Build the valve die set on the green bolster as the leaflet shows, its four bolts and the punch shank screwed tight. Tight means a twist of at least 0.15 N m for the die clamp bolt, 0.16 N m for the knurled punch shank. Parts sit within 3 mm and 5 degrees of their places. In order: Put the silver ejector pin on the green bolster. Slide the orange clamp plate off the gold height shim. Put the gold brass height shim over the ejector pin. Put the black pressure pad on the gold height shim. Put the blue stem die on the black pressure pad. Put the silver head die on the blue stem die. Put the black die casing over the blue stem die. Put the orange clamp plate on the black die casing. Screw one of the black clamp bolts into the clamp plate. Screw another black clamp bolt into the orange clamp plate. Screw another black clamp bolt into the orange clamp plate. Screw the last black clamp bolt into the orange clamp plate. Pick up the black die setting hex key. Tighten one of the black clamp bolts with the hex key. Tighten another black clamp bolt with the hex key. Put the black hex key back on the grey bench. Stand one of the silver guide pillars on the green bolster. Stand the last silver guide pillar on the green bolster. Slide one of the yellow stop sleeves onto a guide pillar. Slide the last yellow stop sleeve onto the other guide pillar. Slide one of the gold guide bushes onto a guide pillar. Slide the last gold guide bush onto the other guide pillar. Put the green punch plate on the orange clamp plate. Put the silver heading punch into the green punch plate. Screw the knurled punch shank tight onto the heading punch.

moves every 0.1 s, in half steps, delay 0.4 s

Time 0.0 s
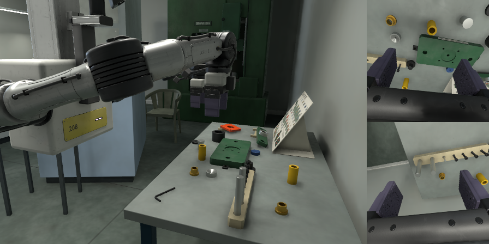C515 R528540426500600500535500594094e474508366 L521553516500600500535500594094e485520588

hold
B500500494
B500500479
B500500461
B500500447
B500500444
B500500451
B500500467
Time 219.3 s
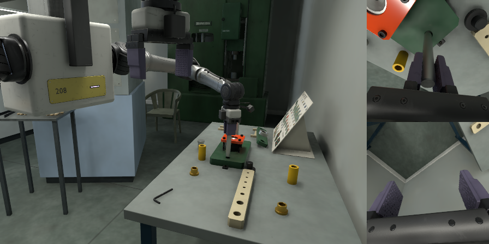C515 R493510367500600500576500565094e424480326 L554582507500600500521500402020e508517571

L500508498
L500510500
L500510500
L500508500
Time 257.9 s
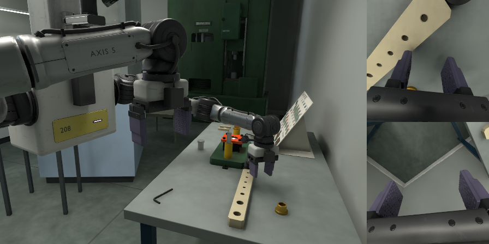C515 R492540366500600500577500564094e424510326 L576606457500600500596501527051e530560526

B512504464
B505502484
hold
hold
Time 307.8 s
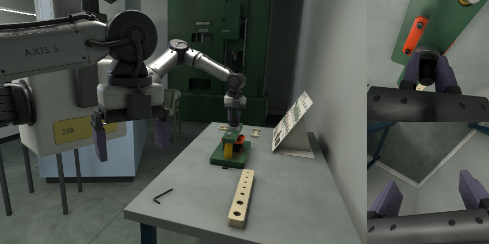C515 R482540348500600500587500549094e406510321 L564575538500600500600500496029e496497571

L508498557
L495498548
L485498517
L486498473
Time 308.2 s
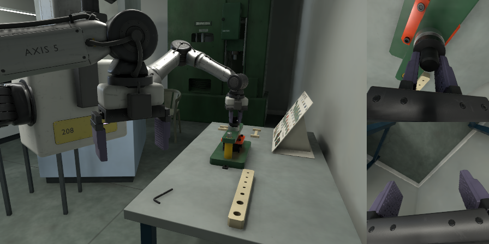C515 R482540347500600500587500549094e406510321 L565575530500600500600500496029e500499570

L492500443
L503502452
L513502483
L514500527
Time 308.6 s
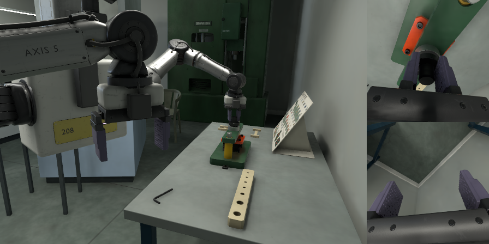C515 R482540348500600500587500549094e406510321 L564575537500600500600500496029e496497571

L508500557
L495498550
L485498519
L486500473
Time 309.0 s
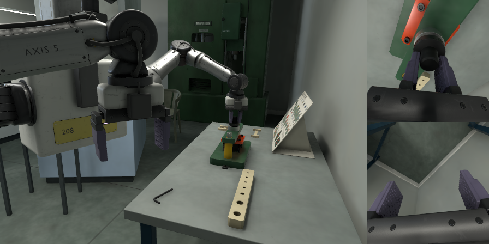C515 R482540347500600500587500549094e406510321 L565575530500600500600500496029e500499570

L492500443
L503502450
L513502481
L514502527
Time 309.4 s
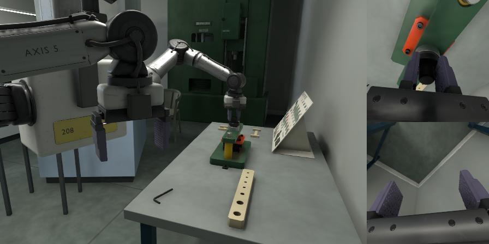C515 R482540348500600500587500549094e406510321 L564575537500600500600500496029e496497571

L508500557
L495498548
L485498517
L486500473
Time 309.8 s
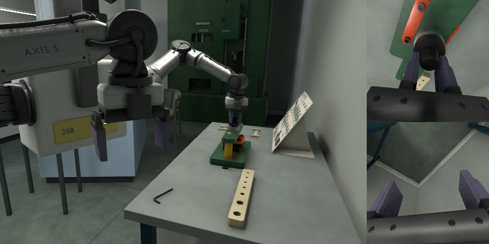C515 R482540347500600500587500549094e406510321 L565575530500600500600500496029e500499570

L492500443
L503502450e525502490
L513502481
L514500527
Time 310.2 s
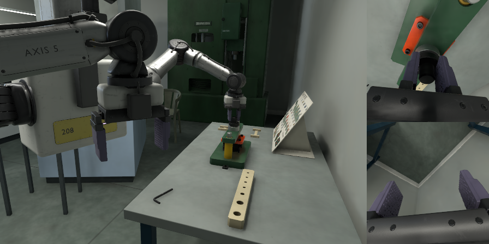C515 R482540348500600500587500549094e406510321 L564575537500600500600500496029e496497571

L508500557
L495498550
L485498521
L487498489
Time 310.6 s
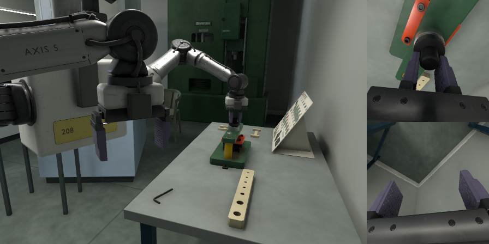C515 R482540347500600500587500549094e406510321 L565575530500600500600500496029e500498569

L492500471
L498502474
L505502486
hold
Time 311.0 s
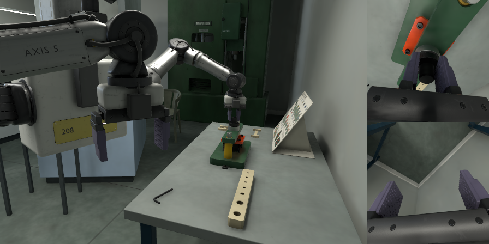C515 R482540348500600500587500549094e406510321 L564575538500600500600500496029e496496570

hold
hold
L506500498
L512502501
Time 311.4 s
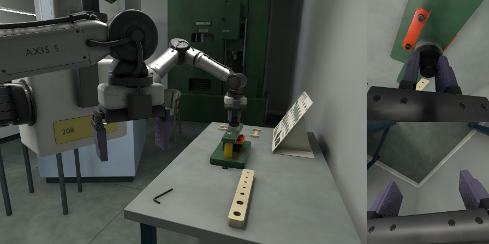C515 R482540348500600500587500549094e406510321 L564575534500600500600500496028e498497570

L509502515
L506502528
L494500528
L485500509
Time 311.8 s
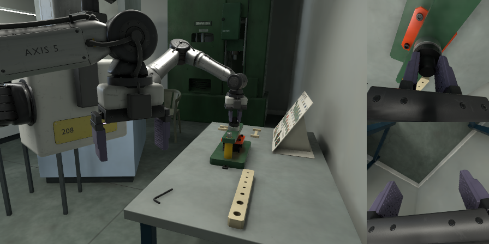C515 R482540348500600500587500549094e406510321 L565575534500600500600500496029e499498570

L486500473
L492500443
L503502450
L513502479
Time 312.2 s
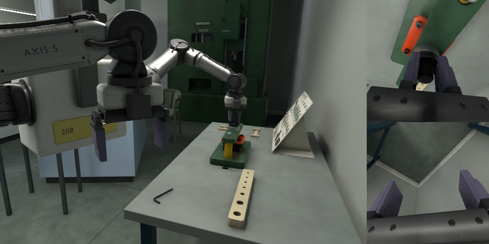C515 R482540348500600500587500549094e406510321 L564575538500600500600500496029e496497570

L514500527
L508498557
L497498550
L485498519
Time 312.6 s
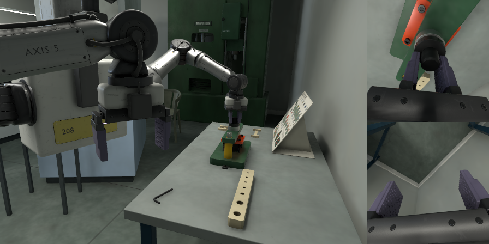C515 R482540347500600500587500549094e406510321 L564575530500600500600500496028e499497569

L486498473
L492500443
L503502450
L513502479
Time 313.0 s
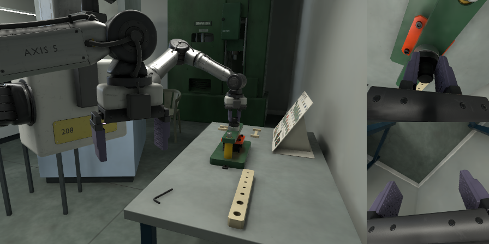C515 R482540348500600500587500549094e406510321 L564575538500600500600500496029e496497570

L513500511
L508500529
L502500526
L495498512
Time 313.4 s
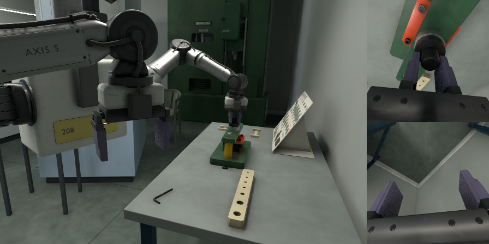C515 R482540347500600500587500549094e406510321 L565575530500600500600500496029e500498569

hold
L498500502
hold
hold
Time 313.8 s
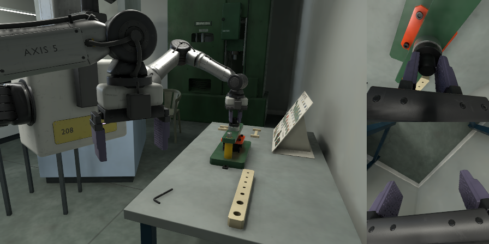C515 R482540348500600500587500549094e406510321 L565575533499600500600501496028e499498570

L500500500500500500529
hold
hold
hold
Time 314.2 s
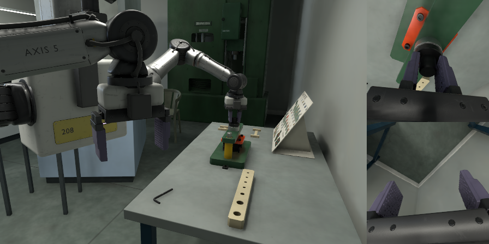C515 R482540348500600500587500549094e406510321 L564575534500600500600500496028e498497570

hold
hold
hold
hold
L500502500500496500500
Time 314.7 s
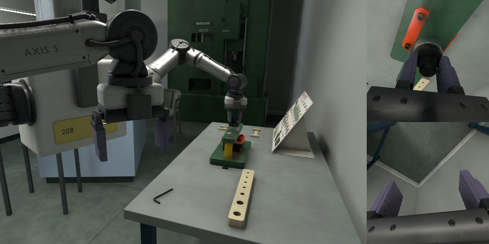C515 R482540348500600500587500549094e406510321 L564575534500600500600500496043e498497570

L500518500500478500500
L500532500500464500500
L500524500500472500500
L500508500
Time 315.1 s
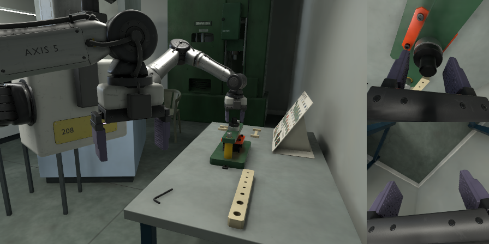C515 R482540348500600500587500549094e406510321 L564575534500600500600500496057e498497570

hold
hold
L500500500500502500460
L500500500500504500460
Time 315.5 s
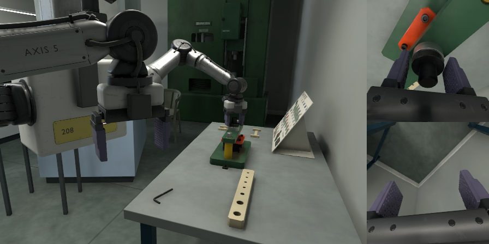C515 R482540348500600500587500549094e406510321 L564580534500600500599500515057e500498569

L500500500500514500460
L500500500500530500500
L500500500500556500500
L500500500498578500460
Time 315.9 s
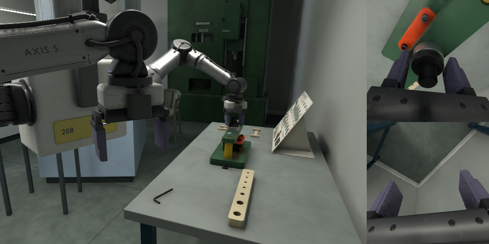C515 R482540348500600500587500549094e406510321 L564580534500600500599500514057e500498569

L500500500498588500490
L500500500500590500490
L500500500500578500490
L500500500500564500500
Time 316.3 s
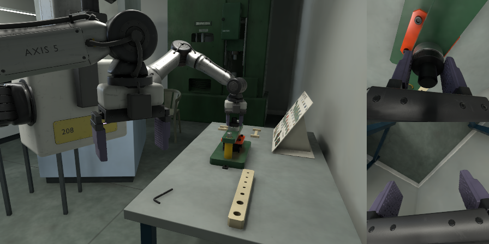C515 R482540348500600500587500549094e406510321 L564580534500600500597500476048e500500570

L500500500500550500500
L498500500500538500500
hold
L500500500500510502500
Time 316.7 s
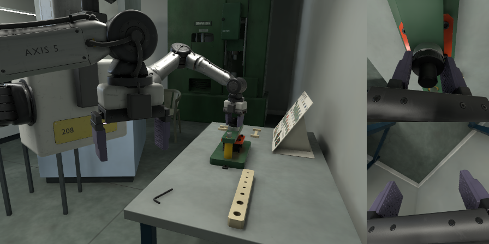C515 R482540348500600500587500549094e406510321 L564580534500600500575500433048e499502571

hold
L500500500500502500500
hold
hold
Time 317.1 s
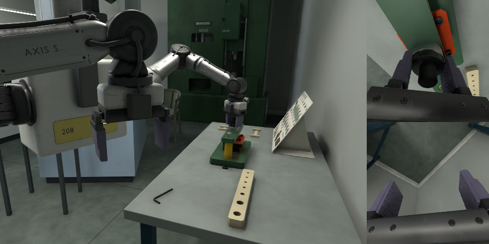C515 R482540348500600500587500549094e406510321 L564580534500600500559500419048e499503572

L500500500500546500500
L500500500500586500500
L500500500500588500500
L500500500500570500500
L500500500500548500500
L500500500502536500500
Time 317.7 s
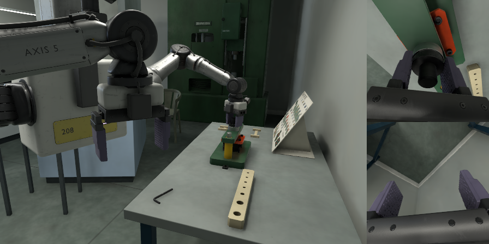C515 R482540348500600500587500549094e406510321 L564580534500600500549500413047e499503572

L500500500500522500500
hold
hold
L500500500500504500512
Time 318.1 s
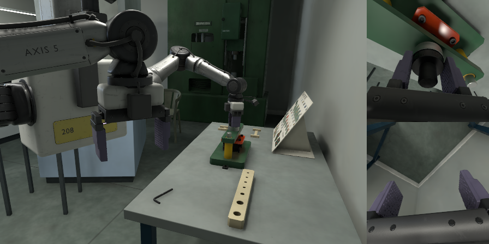C515 R482540348500600500587500549094e406510321 L564580534500600500502500400048e498505573

hold
hold
hold
hold
hold
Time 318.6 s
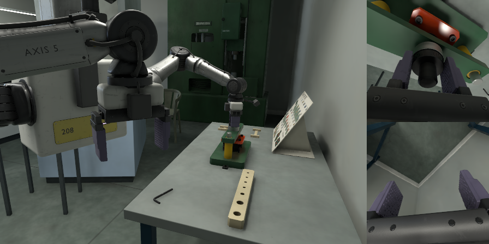C515 R482540348500600500587500549094e406510321 L564580534500600500494500400048e498505573

hold
hold
L500474500500500500534
L500446500
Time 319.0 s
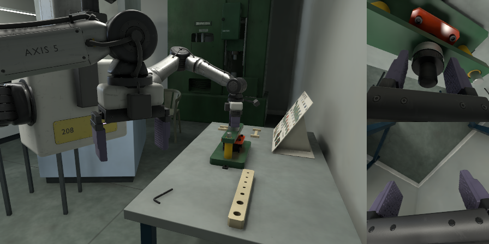C515 R482540348500600500587500549094e406510321 L564580534500600500493500400060e498505573

L498426502
L496418500
L485408491
L471404484
L450422475
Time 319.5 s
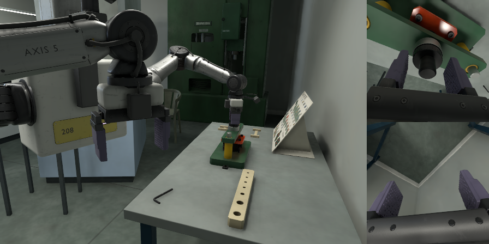C515 R482540348500600500587500549094e406510321 L564574534500600500492500400060e497504573

L436450468
L442482470
L457504479
L479508489
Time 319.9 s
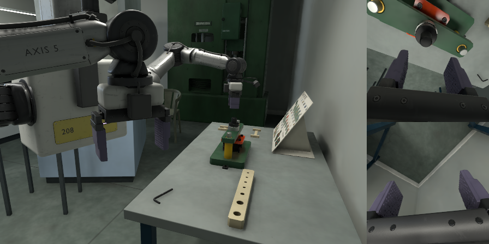C515 R482540348500600500587500549094e406510321 L560553531501600500492500400070e489498574

hold
hold
L500502500
hold
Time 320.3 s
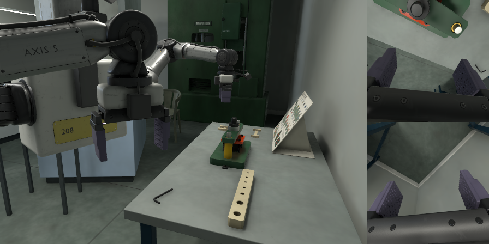C515 R482540348500600500587500549094e406510321 L549550526500600500492500400094e484496575

hold
hold
hold
hold
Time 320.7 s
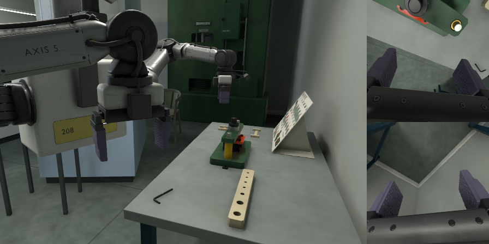C515 R482540348500600500587500549094e406510321 L549550526500600500492500400094e484496575

hold
hold
hold
hold
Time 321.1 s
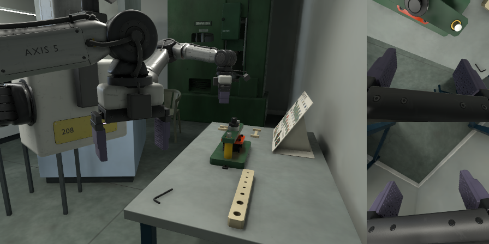C515 R482540348500600500587500549094e406510321 L549550526500600500492500400094e484496575

hold
hold
hold
hold
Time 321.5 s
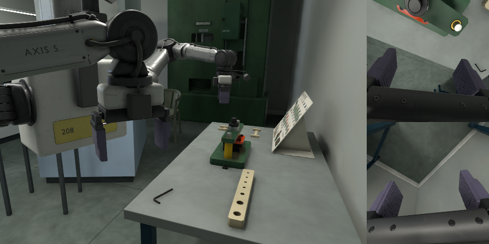C515 R482540348500600500587500549094e406510321 L549550526500600500492500400094e484496575

done
